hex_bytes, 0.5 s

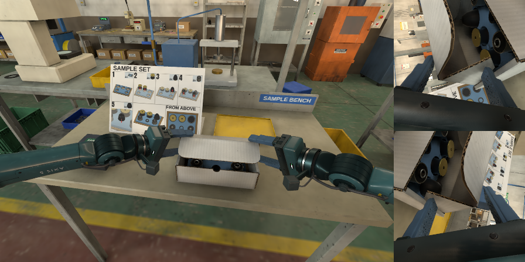R 176 346 394, -63 32 71, -43 -90 4, 74. L -41 352 430, 80 32 52, -42 91 9, 74. Base. Head 7 36. Camera 488, 0 58 81, 100 0 0

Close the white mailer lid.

7C898164F9E76F19E76AD800800800800800800542800800800800800
